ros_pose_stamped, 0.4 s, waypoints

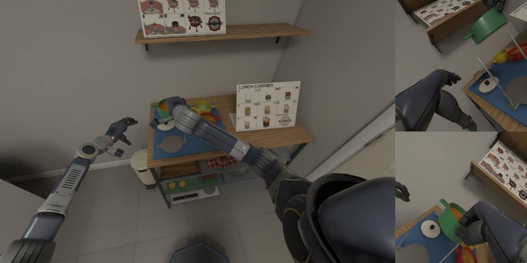R 642 -65 1137, 50 4 -87, 86 5 50, 0, tips 15 41 123, 18 54 126, 4 53 125, -12 60 120, -27 49 110. L 698 149 1017, 50 -33 -80, -68 43 -60, 96, tips 15 12 123, 21 -106 124, 4 -106 125, -13 -107 122, -28 -104 102. Base. Camera 112 -23 1562, 66 -20 -73, -29 -96 0
right_pose: {position: {x: 0.6418, y: -0.0652, z: 1.1372}, orientation: {x: 0.663, y: 0.702, z: 0.192, w: 0.174}}
right_gripper: {position: 0.0000}
right_thumb: {thumb_x: 0.0149, thumb_y: 0.0407, thumb_z: 0.1233}
right_index: {index_x: 0.0179, index_y: 0.0541, index_z: 0.1257}
right_middle: {middle_x: 0.0039, middle_y: 0.0527, middle_z: 0.1251}
right_ring: {ring_x: -0.0119, ring_y: 0.0600, ring_z: 0.1201}
right_little: {little_x: -0.0273, little_y: 0.0492, little_z: 0.1095}
left_pose: {position: {x: 0.6977, y: 0.1487, z: 1.0166}, orientation: {x: -0.455, y: 0.833, z: -0.276, w: 0.148}}
left_gripper: {position: 0.0960}
left_thumb: {thumb_x: 0.0151, thumb_y: 0.0120, thumb_z: 0.1231}
left_index: {index_x: 0.0211, index_y: -0.1057, index_z: 0.1242}
left_middle: {middle_x: 0.0040, middle_y: -0.1062, middle_z: 0.1253}
left_ring: {ring_x: -0.0125, ring_y: -0.1069, ring_z: 0.1215}
left_little: {little_x: -0.0281, little_y: -0.1044, little_z: 0.1022}
base: {forward: 0.0000, left: 0.0000, turn_left: 0.000}

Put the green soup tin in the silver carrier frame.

right_pose: {position: {x: 0.6266, y: -0.0392, z: 1.0943}, orientation: {x: 0.659, y: 0.702, z: 0.199, w: 0.180}}
right_gripper: {position: 0.0001}
right_thumb: {thumb_x: 0.0192, thumb_y: 0.0670, thumb_z: 0.1107}
right_index: {index_x: 0.0198, index_y: 0.0343, index_z: 0.1169}
right_middle: {middle_x: 0.0049, middle_y: 0.0451, middle_z: 0.1212}
right_ring: {ring_x: -0.0119, ring_y: 0.0592, ring_z: 0.1202}
right_little: {little_x: -0.0272, little_y: 0.0492, little_z: 0.1095}
left_pose: {position: {x: 0.6976, y: 0.1490, z: 1.0167}, orientation: {x: -0.455, y: 0.833, z: -0.276, w: 0.149}}
left_thumb: {thumb_x: 0.0150, thumb_y: 0.0119, thumb_z: 0.1231}
left_index: {index_x: 0.0211, index_y: -0.1056, index_z: 0.1242}
left_middle: {middle_x: 0.0039, middle_y: -0.1062, middle_z: 0.1253}
